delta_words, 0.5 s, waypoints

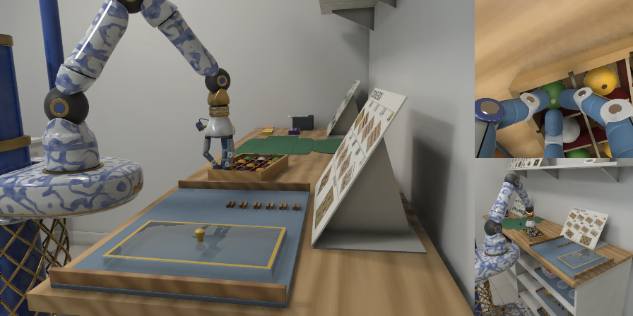R -56 262 1234, 0 100 0, 96 0 29, 12, tips 0 -14 146, 12 7 147, -12 7 147. Base. Camera 307, -1 19 98, 100 4 0

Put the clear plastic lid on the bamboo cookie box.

R left 2 up 22 close 1t500500501i500499500m500500500 B500500500
